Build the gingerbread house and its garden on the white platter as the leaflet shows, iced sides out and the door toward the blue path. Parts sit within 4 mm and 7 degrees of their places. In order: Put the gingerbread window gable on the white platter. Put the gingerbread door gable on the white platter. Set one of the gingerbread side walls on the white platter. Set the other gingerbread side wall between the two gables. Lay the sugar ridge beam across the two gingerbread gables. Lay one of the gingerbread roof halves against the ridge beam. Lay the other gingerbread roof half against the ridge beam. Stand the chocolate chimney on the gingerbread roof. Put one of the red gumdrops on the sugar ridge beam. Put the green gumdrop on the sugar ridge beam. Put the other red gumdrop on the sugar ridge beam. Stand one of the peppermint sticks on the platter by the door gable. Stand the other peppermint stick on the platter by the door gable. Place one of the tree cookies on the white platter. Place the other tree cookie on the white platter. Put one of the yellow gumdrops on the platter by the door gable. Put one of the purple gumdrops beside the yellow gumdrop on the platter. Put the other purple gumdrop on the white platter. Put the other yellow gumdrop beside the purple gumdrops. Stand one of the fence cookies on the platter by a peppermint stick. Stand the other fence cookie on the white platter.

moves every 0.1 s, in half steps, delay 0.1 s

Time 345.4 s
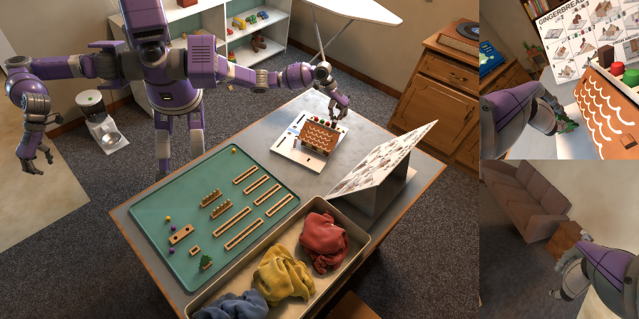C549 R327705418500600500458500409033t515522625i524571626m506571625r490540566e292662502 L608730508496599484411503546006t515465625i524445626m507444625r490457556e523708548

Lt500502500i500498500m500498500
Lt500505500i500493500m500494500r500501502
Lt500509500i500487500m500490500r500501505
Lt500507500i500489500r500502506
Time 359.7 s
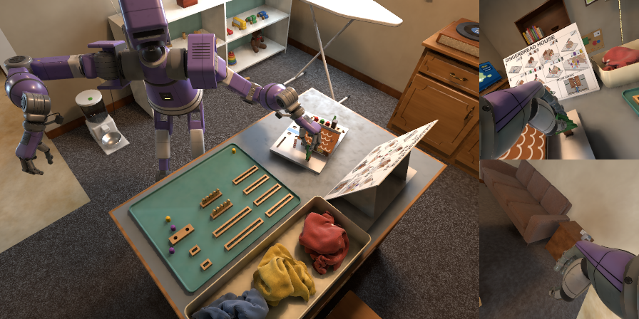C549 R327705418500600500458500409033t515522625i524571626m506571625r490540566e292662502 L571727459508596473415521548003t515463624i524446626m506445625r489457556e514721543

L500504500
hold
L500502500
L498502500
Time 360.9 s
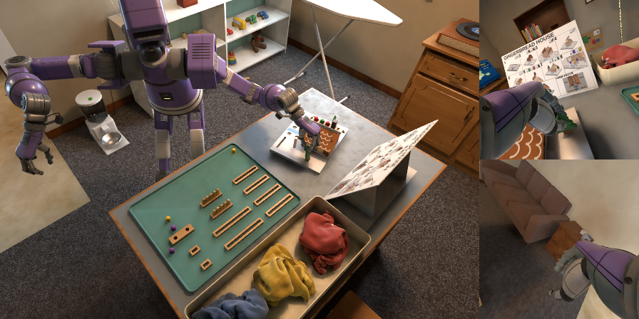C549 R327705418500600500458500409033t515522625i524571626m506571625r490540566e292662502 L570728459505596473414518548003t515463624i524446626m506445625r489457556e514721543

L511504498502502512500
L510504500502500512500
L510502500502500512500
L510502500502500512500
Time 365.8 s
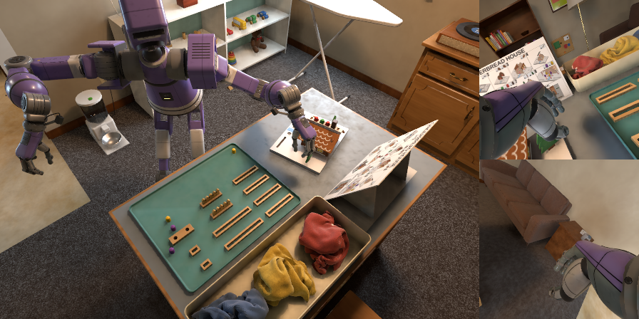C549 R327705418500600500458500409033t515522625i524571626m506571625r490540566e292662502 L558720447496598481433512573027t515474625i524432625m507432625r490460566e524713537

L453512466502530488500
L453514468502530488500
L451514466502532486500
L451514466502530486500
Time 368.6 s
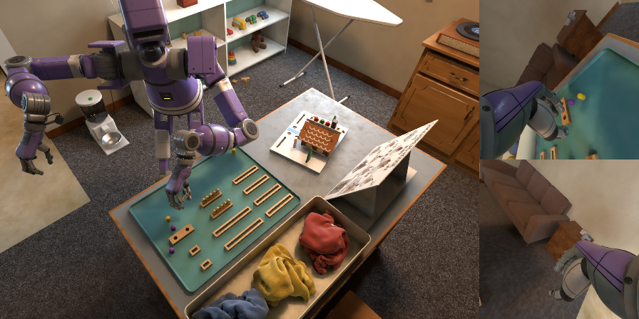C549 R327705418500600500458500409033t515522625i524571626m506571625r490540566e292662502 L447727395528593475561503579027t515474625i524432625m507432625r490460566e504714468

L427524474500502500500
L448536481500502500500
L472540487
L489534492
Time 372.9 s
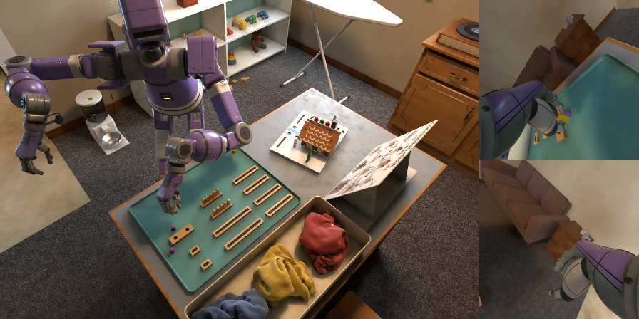C549 R327705418500600500458500409033t515522625i524571626m506571625r490540566e292662502 L442732391525594476562503578009t514465625i525439626m506443625r490460558e497716465

L591484525506502511500t503489497m500503499r500499499
L591484525506500511500r499499498
L591484527506500511500t503490497
L591488527507502509500t503491497m500502499r500499499
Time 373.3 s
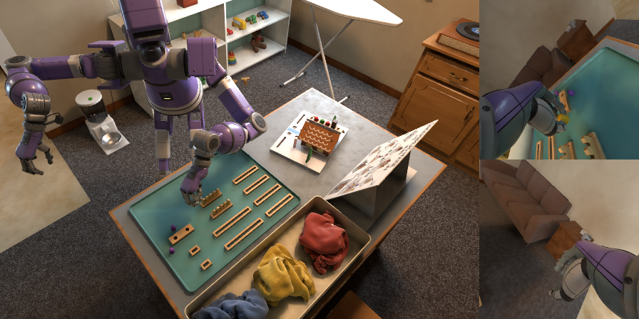C549 R327705418500600500458500409033t515522625i524571626m506571625r490540566e292662502 L463727398516597481563505578008t514465625i525440626m506444625r490458557e513713475

L587490526505502507500i498508497m500501499
L589490527503500505500
L587488528501500504500r500500501
L586490530500500502500
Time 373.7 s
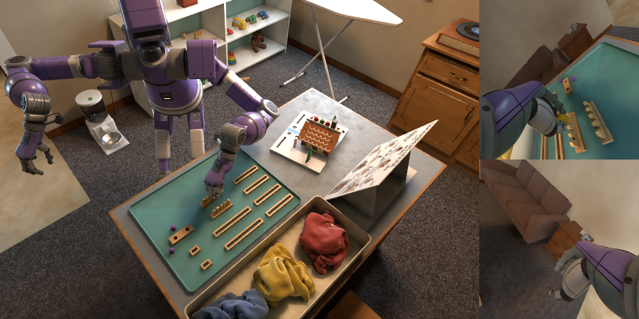C549 R327705418500600500458500409033t515522625i524571626m506571625r490540566e292662502 L482725404511598483563506577009t514465624i525440626m506444625r490457556e526706488

L588492535498500500500
L589492537496500499500
L587492536496502499500
L586492534496502497500
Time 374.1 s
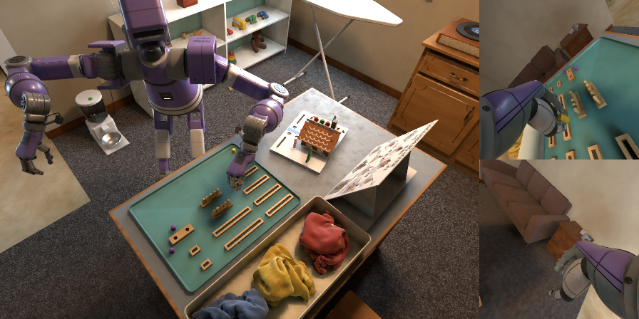C549 R327705418500600500458500409033t515522625i524571626m506571625r490540566e292662502 L501723411510598481563509577009t514465624i525440626m506444625r490457557e536697503

L588492535496500497500e508488560
L583494540496500497500
L581498550496500497500t503490497i497509497
L574502559495500495500t503489497m500502499r500500499
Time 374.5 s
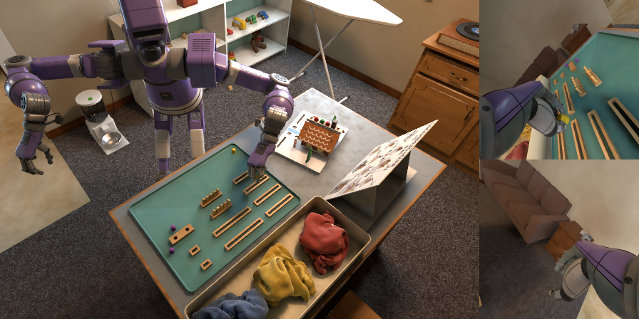C549 R327705418500600500458500409033t515522625i524571626m506571625r490540566e292662502 L519721419511597477564511576009t514465624i525440626m506444625r490457557e539694516

L568502568495500495500i497510497
L560504577495498493500
L547506583495498493500
L536508589495500493500r500499500
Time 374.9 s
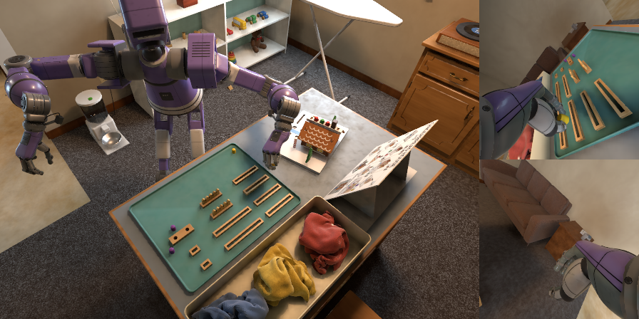C549 R327705418500600500458500409033t515522625i524571626m506571625r490540566e292662502 L533721434515595472564512575008t514465624i524440626m506444624r490457556e533703529

L528508592497500493500
L521510593497498493500
L519510594495498493500
L517510596495498493500
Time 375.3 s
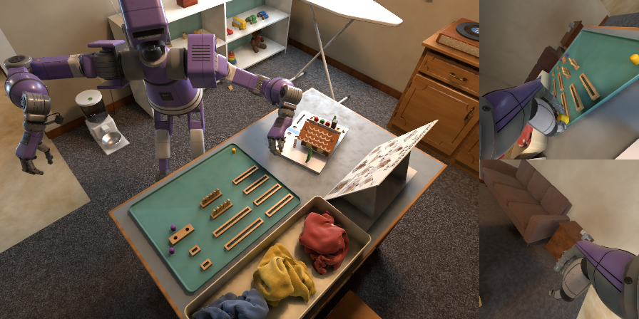C549 R327705418500600500458500409033t515522625i524571626m506571625r490540566e292662502 L539722453520592467565513575008t514465624i524440626m506444624r490457556e523710544

L516510598495500493500
L517510594495500495500
L518512588495498495500
L524514587495498495500
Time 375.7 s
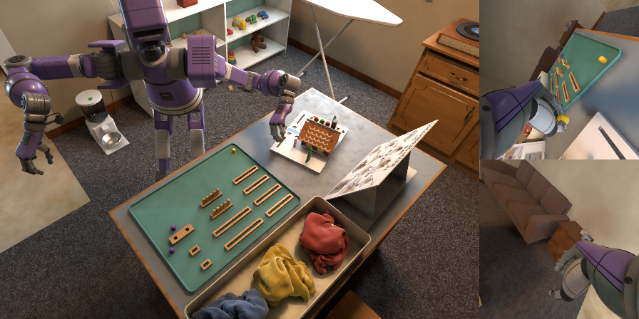C549 R327705418500600500458500409033t515522625i524571626m506571625r490540566e292662502 L543723473525589463565513575008t514465624i524440626m506444624r490456556e511714557

L535516583496500497500e465508527
L546518578498500498500
L555518574
L562516567
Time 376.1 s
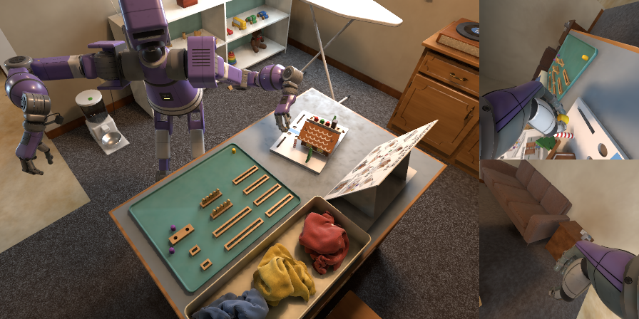C549 R327705418500600500458500409033t515522625i524571626m506571625r490540566e292662502 L550726488527588460565514574008t514465624i524440626m506444624r490456556e503716563

L567516562t502490497m501501500
L566520555t503489497
L561524546
L550530530
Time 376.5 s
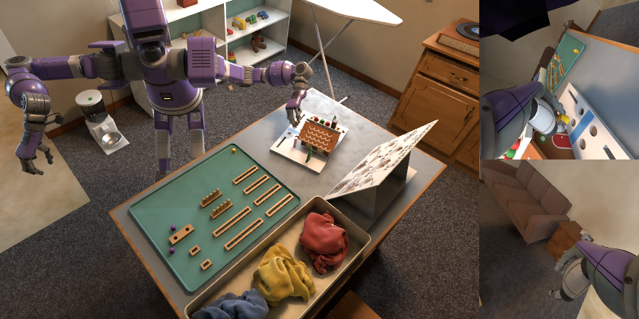C549 R327705418500600500458500409033t515522625i524571626m506571625r490540566e292662502 L565730503527588460565514574009t514465624i524440626m507444625r490456556e506712564

L535536512t502489497
L521534497
L511524492t502491498i499509497m500501500
L505512495t502492498i499508497
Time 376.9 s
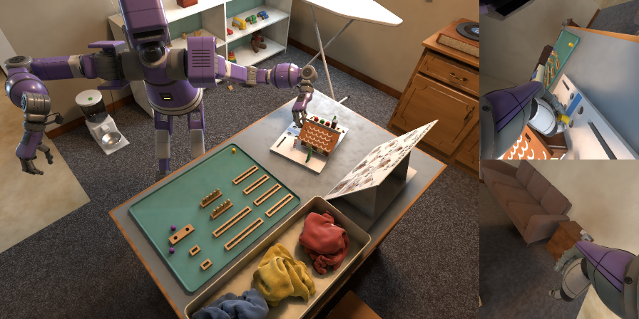C549 R327705418500600500458500409033t515522625i524571626m506571625r490540566e292662502 L572737505527588460565514574009t515465625i524440626m507444625r490456556e510711562

Lr500501501
L500502500
hold
hold
hold
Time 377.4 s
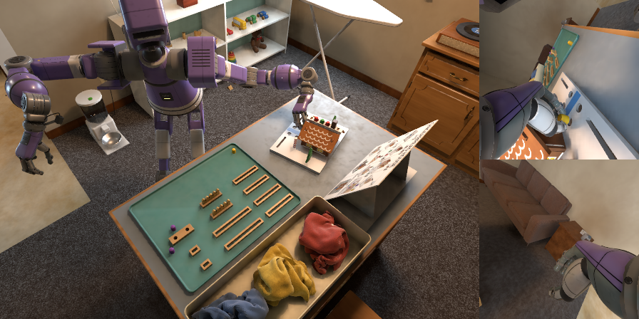C549 R327705418500600500458500409033t515522625i524571626m506571625r490540566e292662502 L572738505527588461565513575009t515466625i524440626m507444625r490457557e510711561

L502500498500500498500
L505502497505502497500
L505504497
L502504498
L500504500502500500500
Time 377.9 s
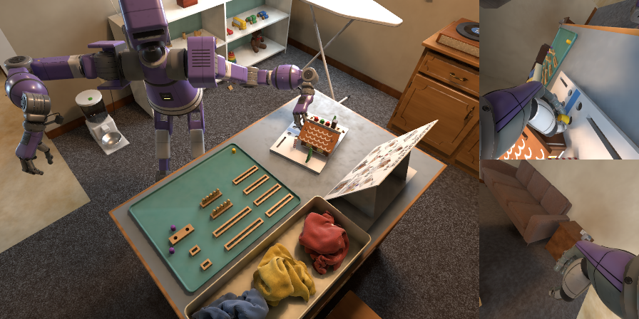C549 R327705418500600500458500409033t515522625i524571626m506571625r490540566e292662502 L573739504528588462566511574009t515466625i524440626m507444625r490457557e511711561

L500504500
L500506500
hold
L500504502
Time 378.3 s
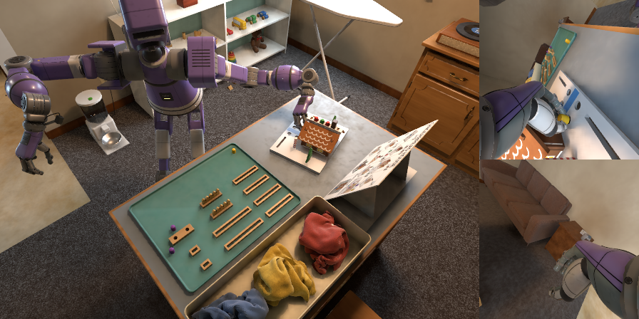C549 R327705418500600500458500409033t515522625i524571626m506571625r490540566e292662502 L573740504528588463566510574009t515466625i524440626m507444625r490457557e511711561

L498502502
L497502504
hold
L498500502
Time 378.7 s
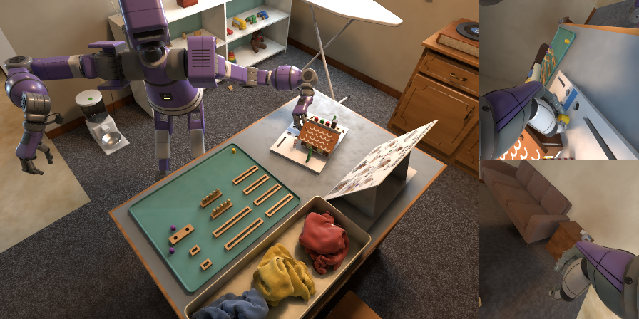C549 R327705418500600500458500409033t515522625i524571626m506571625r490540566e292662502 L573740505528588463566510574009t514466625i524440626m507444625r490457557e511711561

L500502500504500503500
L500502498505500505500
L500502498507500507500
L502502498507500507500
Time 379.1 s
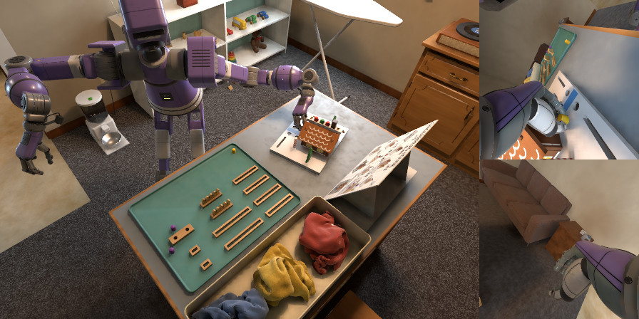C549 R327705418500600500458500409033t515522625i524571626m506571625r490540566e292662502 L573740505526590465566510575009t514466625i524440626m507444625r490457557e512710561

L502502498507500507500
L500500502498500498500t503490497i498509497
L498500502r500500499
hold
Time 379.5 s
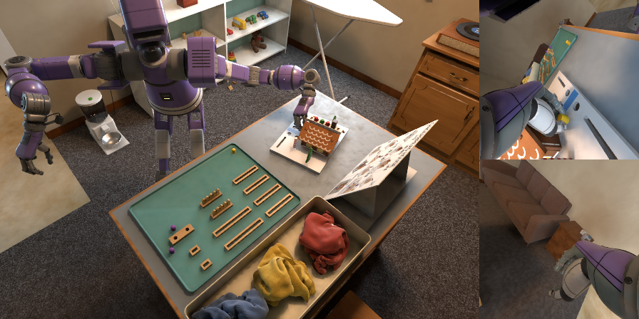C549 R327705418500600500458500409033t515522625i524571626m506571625r490540566e292662502 L573740505525591466566510575009t514465625i524440626m507444625r490457557e513709560

hold
L500500500
hold
L500500500500500502500
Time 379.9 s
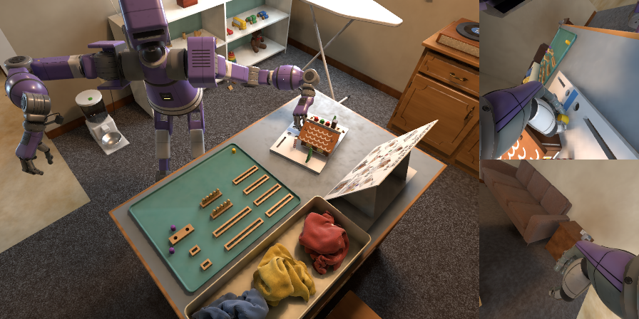C549 R327705418500600500458500409033t515522625i524571626m506571625r490540566e292662502 L573740505525591466566510575009t514465625i524440626m507444625r490457556e512710561

L500500498501500504500
L502500498503500507500
L502502498503500507500
L502502498503500507500t503492498i498508498r500499500
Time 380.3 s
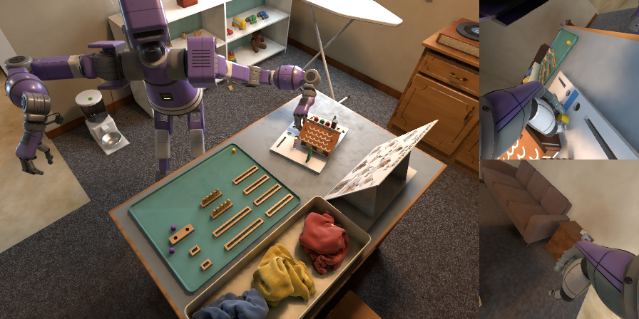C549 R327705418500600500458500409033t515522625i524571626m506571625r490540566e292662502 L573741504523592467565511575009t514465625i524440626m507444625r490457556e514709560

L502502498505500505500
L500502500505500505500r500500501
L500502500505500505500
hold
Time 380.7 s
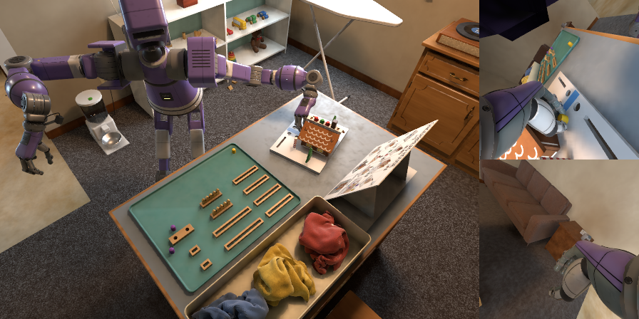C549 R327705418500600500458500409033t515522625i524571626m506571625r490540566e292662502 L573741504518594470565511575009t515466625i524440626m507444625r490457557e516708559

L500500500498500498500t502490497i499509497
Lr500500499
hold
hold
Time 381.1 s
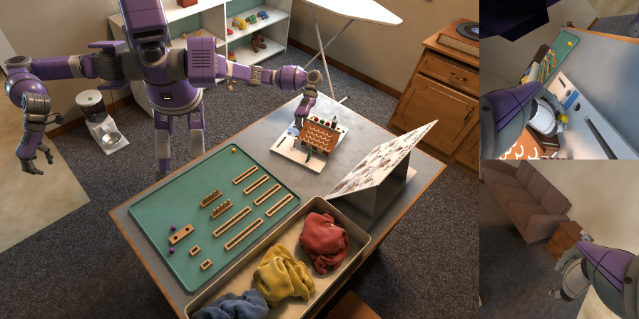C549 R327705418500600500458500409033t515522625i524571626m506571625r490540566e292662502 L573741504519593470565511575009t515465625i524440626m507444625r490457556e516708559

Li498509497
hold
Lt502493498i499506498
Lt500498500i500501500m500501500
Lt500501500i500499500m500499500
Lt500501500i500498500m500498500
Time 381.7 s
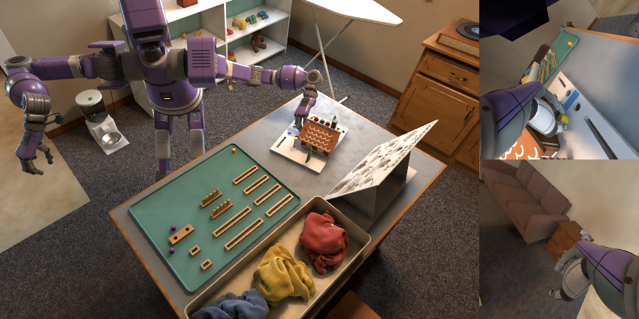C549 R327705418500600500458500409033t515522625i524571626m506571625r490540566e292662502 L573741504519593470565511575010t514467625i525439626m507444625r490457556e516708559

Lt500502500i500498500m500497500
Lt500502500i500497500m500497500
Lt501507500i500494500m500492500r500501502
Lt501508499i499494499m500492500r500501505
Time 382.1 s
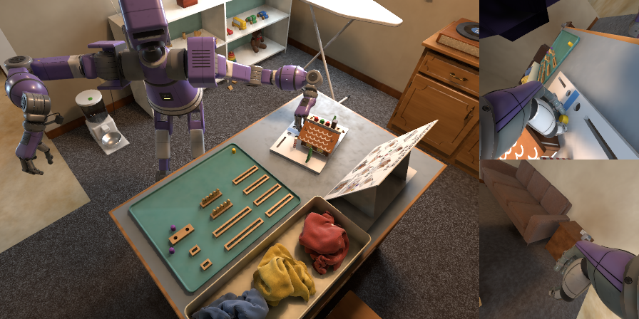C549 R327705418500600500458500409033t515522625i524571626m506571625r490540566e292662502 L573741504519593470565511575015t514469625i525437626m507440625r490457556e516708559

Lt501508499i499497499r500503506
Lr500502506
Li500501500r500501505
hold
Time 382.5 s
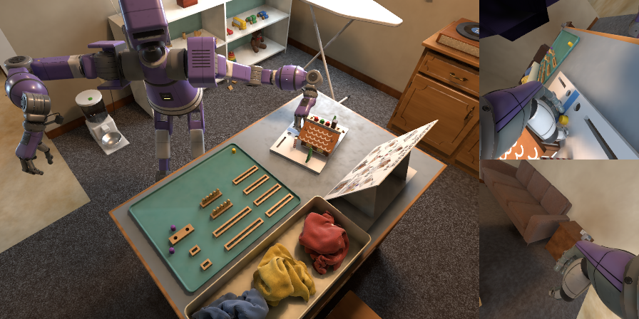C549 R327705418500600500458500409033t515522625i524571626m506571625r490540566e292662502 L573741504519593470565511575028t515476624i524432625m507433625r490460563e516708559

Lt501500500
Lr500500501
Lt501499501
L500498502t501499501i500501500m500501500
L495488503t501494499i499503499m499503499r500500499
L489476504t500498500i500499500m500499500r500500501
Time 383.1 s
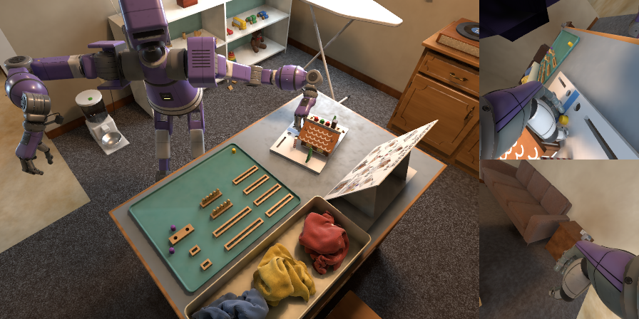C549 R327705418500600500458500409033t515522625i524571626m506571625r490540566e292662502 L573741504519593470565511575028t515476624i524433625m507433625r490460566e516708559

L476458500m500498500
L459450489r500500501
L441454466
L428466446
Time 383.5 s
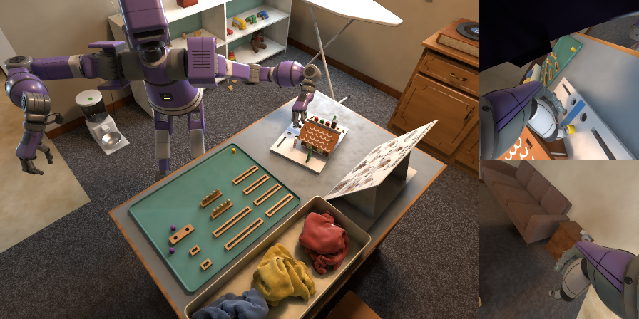C549 R327705418500600500458500409033t515522625i524571626m506571625r490540566e292662502 L568733504519593470565511575026t515474624i524433625m507432625r490460567e513707562

L425474437
L425478435
L430482430
L436486423500502500500
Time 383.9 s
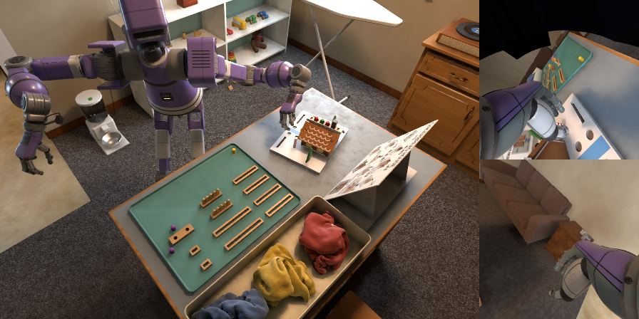C549 R327705418500600500458500409033t515522625i524571626m506571625r490540566e292662502 L553726492520594470565510575027t515474624i524433625m507432625r490460567e509711563

L447494416500504500500
L456504410498504500500
L462512407
L465514403498502498500
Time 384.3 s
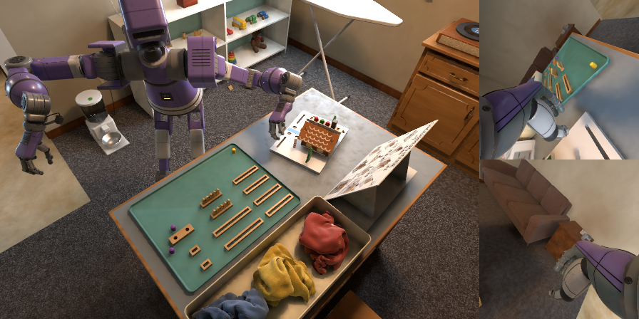C549 R327705418500600500458500409033t515522625i524571626m506571625r490540566e292662502 L541725474519594471566510574027t515474624i524433625m507432625r490460567e512712558

L464514407500504498500
L461514406500504498500
L457512406499502496500
L450510407499502496500
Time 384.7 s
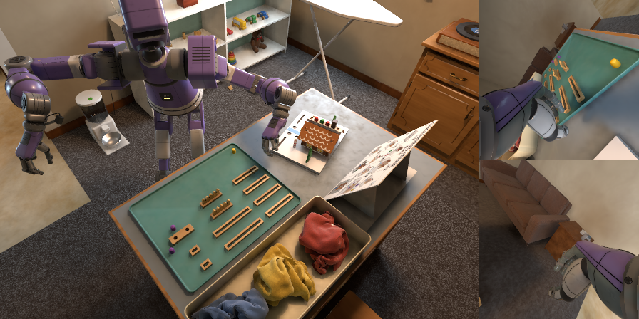C549 R327705418500600500458500409033t515522625i524571626m506571625r490540566e292662502 L532728454520594471568508573027t515474624i524433625m507432625r490460567e520712547

L445508414498504498500
L440504421499504496500
L433500426499504496500
L426496431499504496500e526486429
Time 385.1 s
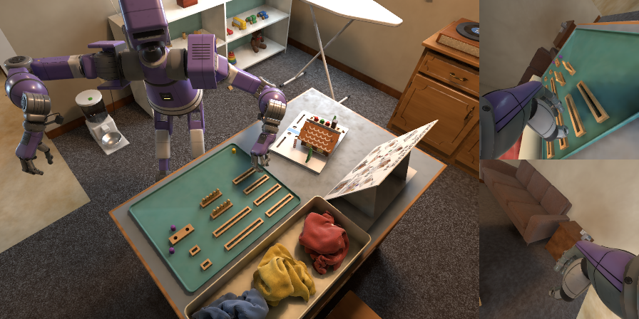C549 R327705418500600500458500409033t515522625i524571626m506571625r490540566e292662502 L521730436522593470570506572027t515474624i524433625m507432625r490460567e528710534

L419494436499504496500
L416492442501504496500
L414490443500506498500e506490414
L414490443498506498500
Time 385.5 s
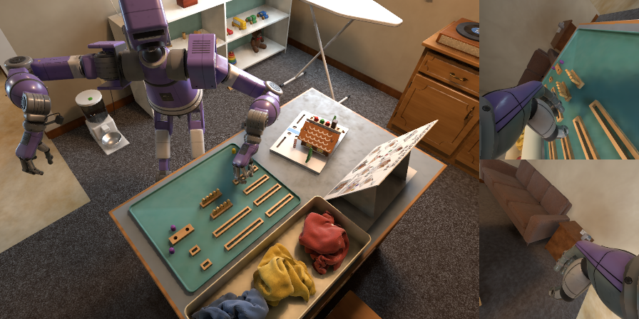C549 R327705418500600500458500409033t515522625i524571626m506571625r490540566e292663502 L504729422524592470572504570027t515474624i524433625m507432625r490460567e533705518

L414492443498504498500
L414494443501504496500e457534402
L412494441
L412494441498504498500
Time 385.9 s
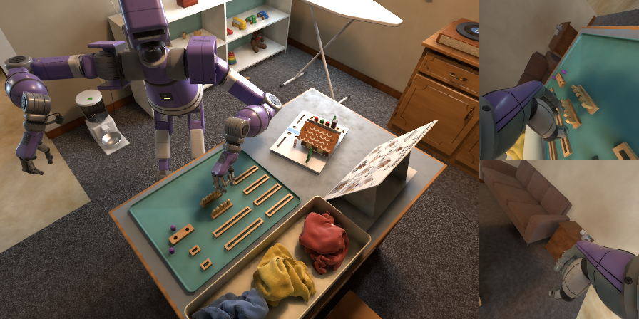C549 R327705418500600500458500409033t515522625i524571626m506571625r490540566e292662502 L486727410525592470574502567027t515474624i524433625m507432625r490460567e528709498

L414496443498504498500
L415498448
L411502449500502498500
L411506449
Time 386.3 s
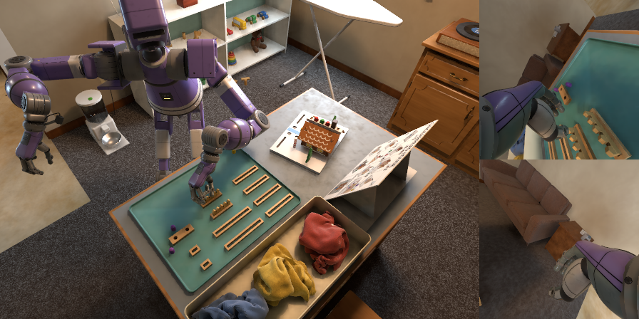C549 R327705418500600500458500409033t515522625i524571626m506571625r490540566e292662502 L467726398526591469575501566027t515474624i524433625m507432625r490460567e514714479

L413506447498504498500
L415510450
L426518456498502498500
L435528461
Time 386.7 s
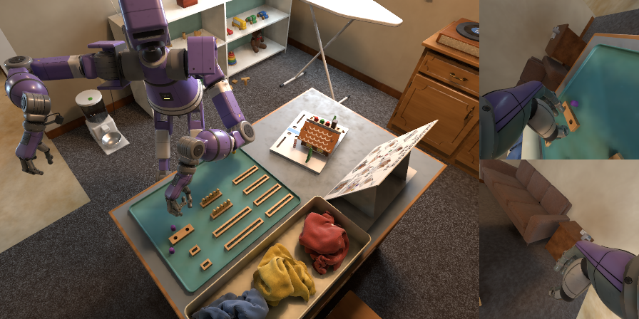C549 R327705418500600500458500409033t515522625i524571626m506571625r490540566e292662502 L449728387527591469577499564027t515474624i524433625m507432625r490460567e499715465

L460538471
L479540482
L491534492
L497520495
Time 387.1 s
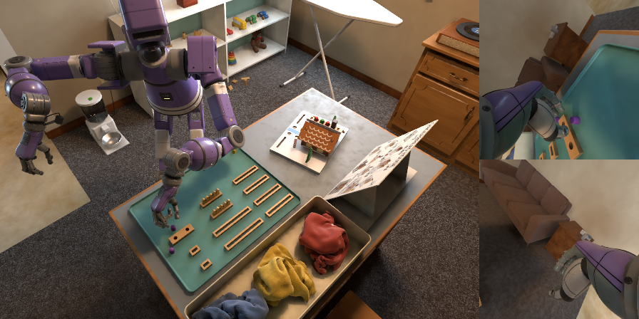C549 R327705418500600500458500409033t515522625i524571626m506571625r490540566e292662502 L439735380528591469577498564027t515474624i524433625m507432625r490460567e489716462

hold
hold
hold
hold
hold
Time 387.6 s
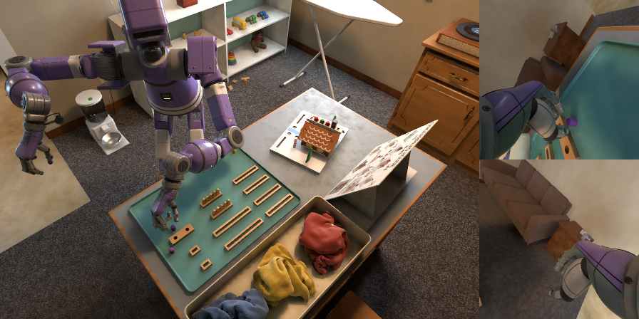C549 R327705418500600500458500409033t515522625i524571626m506571625r490540566e292662502 L438737380528591468577499564027t515474624i524433625m507432625r490460567e489717462

L500504500
L500506500
L500512500
L502518498502502500500
L502520498
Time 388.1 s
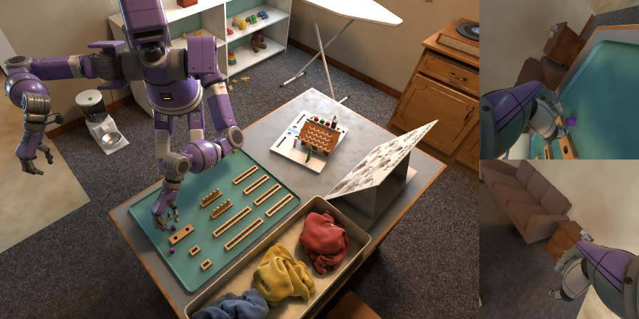C549 R327705418500600500458500409033t515522625i524571626m506571625r490540566e292662502 L438739380528591468577499564027t515474624i524433625m507432625r490460567e489717463

L502518498500500500500
L500516498
L500514498
L500510500
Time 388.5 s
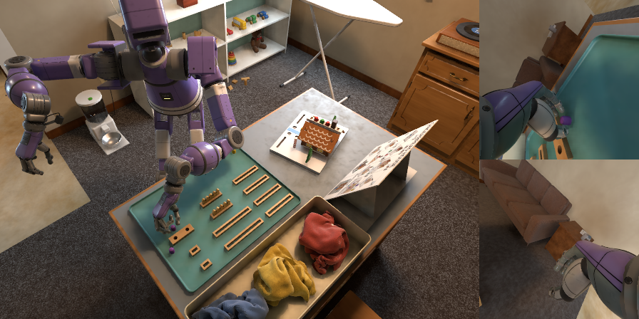C549 R327705418500600500458500409033t515522625i524571626m506571625r490540566e292662502 L439743379528591469577498564027t515474624i524433625m507432625r490460567e489718464

L500508500
hold
hold
hold
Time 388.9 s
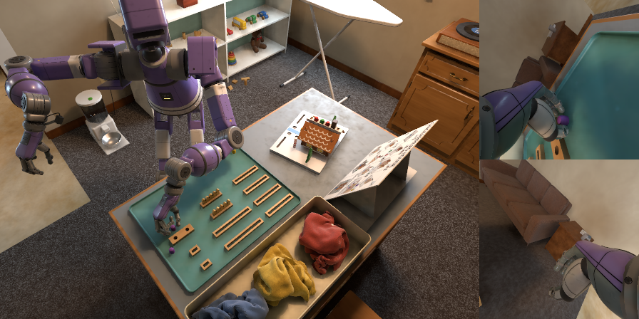C549 R327705418500600500458500409033t515522625i524571626m506571625r490540566e292662502 L439744379528591469577498564027t515474624i524433625m507432625r490460567e489719464

Lt500495500i500505500m500505500
hold
Lt500495500i500505500m500505500
Lt500496500i500505500m500505500
Lt500496500i500505500m500505500
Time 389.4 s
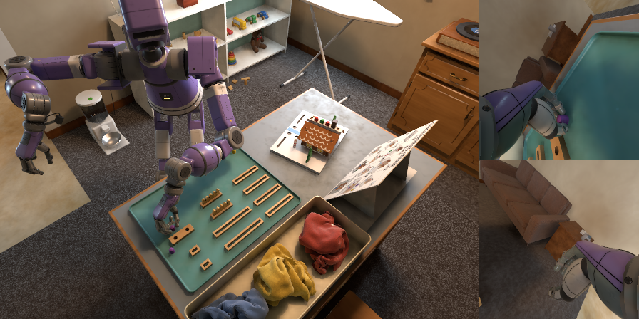C549 R327705418500600500458500409033t515522625i524571626m506571625r490540566e292662502 L439744379528591469577498564017t515469624i524437625m507437625r490460567e489719464

Lt500496500i500506500m500505500
Lt499500500i500501500m500505500
Lt500497499i499503499m500501499
Lt501492497i499504498m500502498r500500498
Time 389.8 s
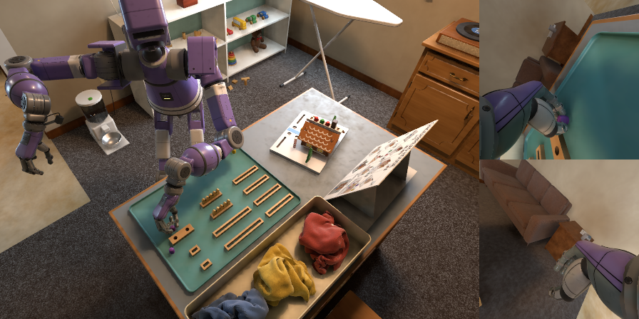C549 R327705418500600500458500409033t515522625i524571626m506571625r490540566e292662502 L439744379528591469577499564013t515469625i524440626m507442626r490460567e489719464

Lt501487496i499506498m499503498r500500497
Lr500500497
L500496500r500500497
L500488500t502490497i499507498m500504498r500500497
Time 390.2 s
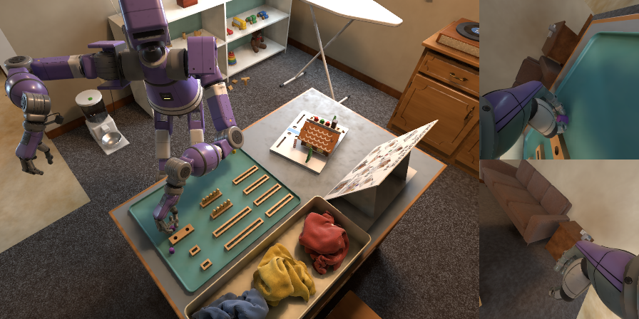C549 R327705418500600500458500409033t515522625i524571626m506571625r490540566e292662502 L439744379528591469577498564010t515466624i524440626m506442625r490460563e489719464

L504472501t502492498i499506498r500500497
L507456505t501494499m500503499r500500497
L522446512r500499497
L545448524t501493498
